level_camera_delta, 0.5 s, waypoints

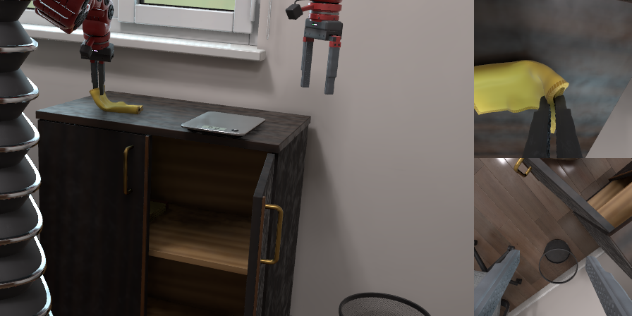R 186 196 1340, 0 100 0, -46 0 89, 80. L -367 309 1737, -3 95 31, -100 -5 5, 5. Camera 1144, 2 27 96, 100 -7 0

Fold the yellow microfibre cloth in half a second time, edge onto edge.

R501500500500500500500 L578490498503499559495
